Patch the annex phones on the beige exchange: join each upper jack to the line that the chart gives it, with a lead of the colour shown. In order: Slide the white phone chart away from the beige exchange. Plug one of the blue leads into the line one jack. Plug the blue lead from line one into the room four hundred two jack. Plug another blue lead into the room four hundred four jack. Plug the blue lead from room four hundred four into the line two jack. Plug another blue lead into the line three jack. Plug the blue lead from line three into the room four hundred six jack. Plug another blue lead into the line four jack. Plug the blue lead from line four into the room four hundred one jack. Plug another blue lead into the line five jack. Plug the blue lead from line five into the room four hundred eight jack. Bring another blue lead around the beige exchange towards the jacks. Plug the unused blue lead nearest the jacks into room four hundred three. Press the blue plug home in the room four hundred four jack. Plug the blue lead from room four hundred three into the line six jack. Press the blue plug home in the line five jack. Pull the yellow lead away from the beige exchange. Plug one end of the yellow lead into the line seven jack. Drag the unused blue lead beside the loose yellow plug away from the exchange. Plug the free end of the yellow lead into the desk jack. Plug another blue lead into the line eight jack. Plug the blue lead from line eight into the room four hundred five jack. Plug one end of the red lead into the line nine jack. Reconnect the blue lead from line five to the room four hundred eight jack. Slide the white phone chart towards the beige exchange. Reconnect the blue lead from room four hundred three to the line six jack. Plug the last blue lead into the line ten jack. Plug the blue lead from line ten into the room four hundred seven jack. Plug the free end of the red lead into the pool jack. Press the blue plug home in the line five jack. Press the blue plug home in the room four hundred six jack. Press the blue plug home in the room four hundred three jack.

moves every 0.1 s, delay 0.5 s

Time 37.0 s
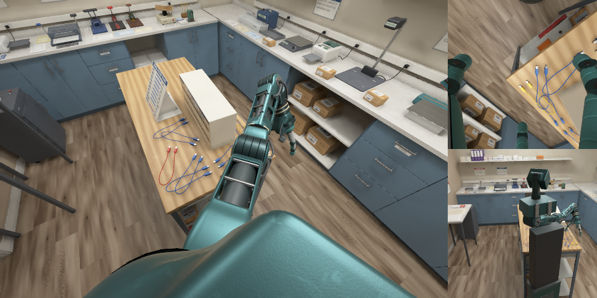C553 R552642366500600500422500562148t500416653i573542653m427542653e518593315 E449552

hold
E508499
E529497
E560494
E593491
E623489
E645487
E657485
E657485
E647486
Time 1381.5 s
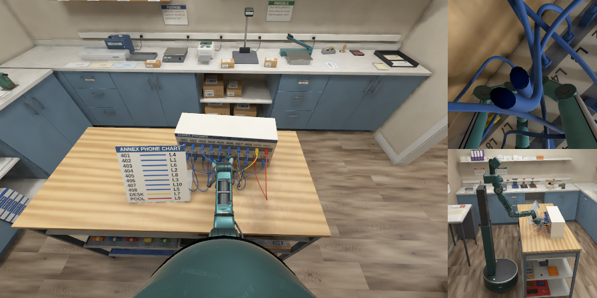C551 R497691385487549586482413547027t500490653i513507652m465520652e502645279 E500550

R503501508
R502501506
R502500504
R501500501
hold
Rt500501499
hold
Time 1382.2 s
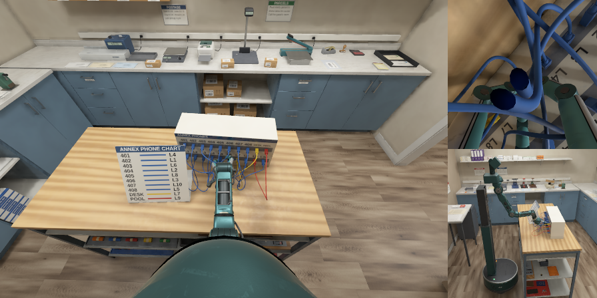C551 R497691385487549586482413547026t500491653i513507652m465520652e502645278 E500550

Rt500503498
Rt500493498i503502499
Rt500490497i509505499
Rt500490497
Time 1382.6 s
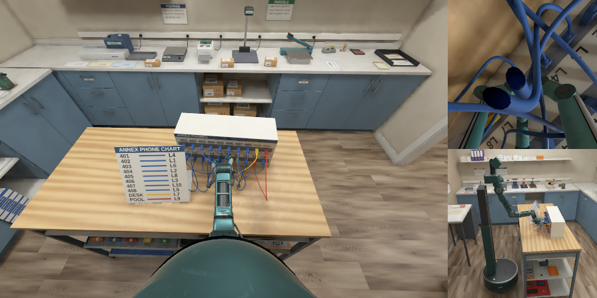C551 R497691383488549586483413547026t500491653i513507653m465520652e502646275 E500550

Rt500494501i509505498
Rt500501502i507504500
Rt500504502i504502501
Rt500505501i502501502
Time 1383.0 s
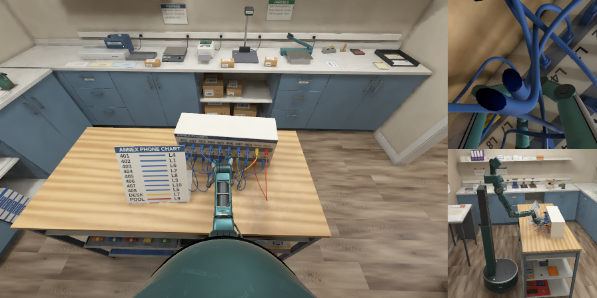C551 R497691383488549587483413547028t500488652i512507652m465520652e502646276 E500550

hold
Ri499500501
hold
hold
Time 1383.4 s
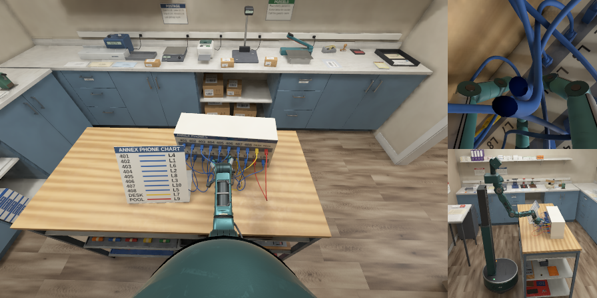C551 R497691383489549587483413547041t500479652i522513650m465520652e502646275 E500550

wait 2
R499499497
R498497494499500499500
R498495491
R499493490
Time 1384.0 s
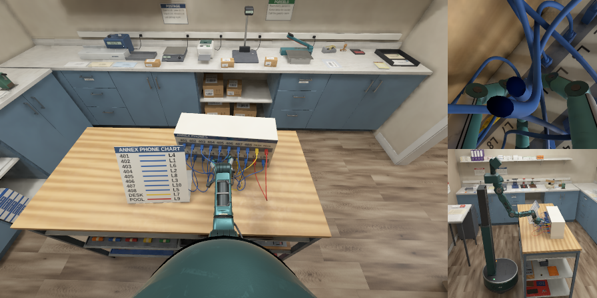C551 R497691383489549587483413547039t500484653i524514653m465520652e502646276 E500550

R499492489
R499491488
R499491487
R499491487
R499490488
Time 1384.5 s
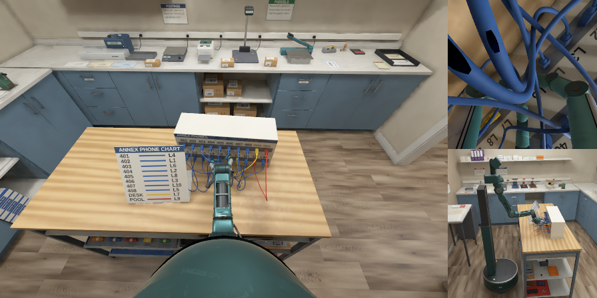C551 R496690381489550586482414548039t500484653i524514653m465520652e501646274 E500550

R498491488
R499494492
hold
R500500500
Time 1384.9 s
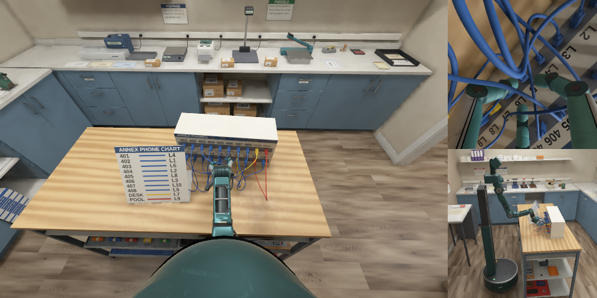C551 R496687376489550586482414548039t500484653i524514653m465520652e501648269 E500550

hold
R500499499
R500496495
R501493489501500501500
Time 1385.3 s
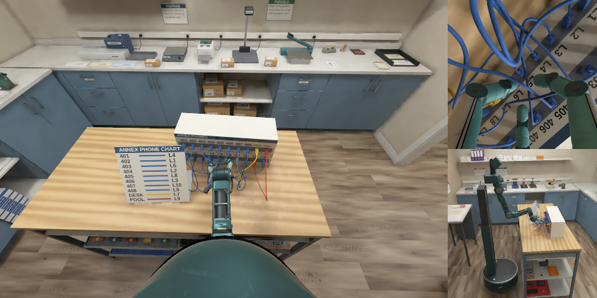C551 R496683371489550586482414548039t500484653i524514653m465520652e501649265 E500550

R500490485
R500488482
R499487483
R499489484
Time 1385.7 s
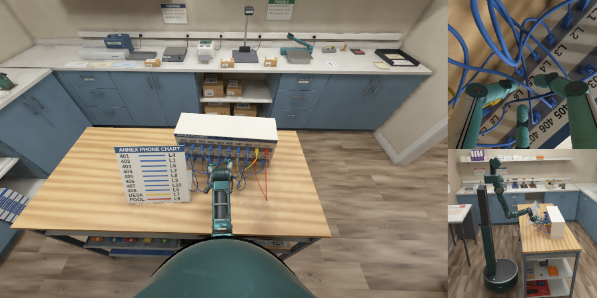C551 R496683371489550586482414548039t500484653i524514653m465520652e501649265 E500550

R499491488
R499493491
R499496495
hold
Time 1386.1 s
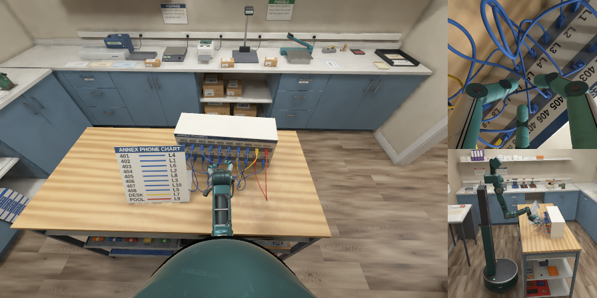C551 R496679366489549587483413547039t500484653i524514653m465520652e502651260 E500550

hold
R501500500
Rm509495500
Rm509495503
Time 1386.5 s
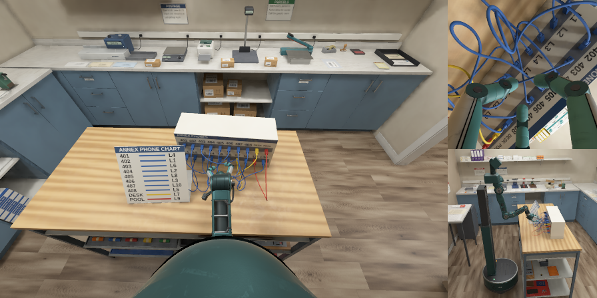C551 R495675360489549586483413547039t500484653i524514653m465520652e502652256 E500550

Rm509495503
Rm511494501
Rm513492498
hold
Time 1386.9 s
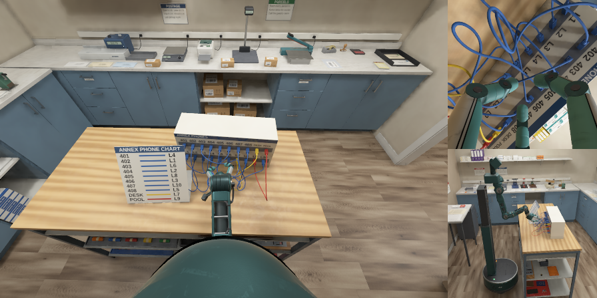C551 R496675360489549586483413547039t500484653i524514653m465520652e502652255 E500550

hold
hold
hold
hold
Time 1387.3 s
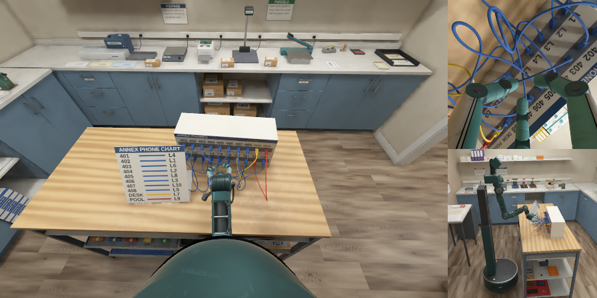C551 R496675360489549586483413547029t500484653i524514653m478513655e502652255 E500550

R501497504500498497500
R504494508499496494500
R507490512499494490500
R509487515498493487500
R511483515497493485500
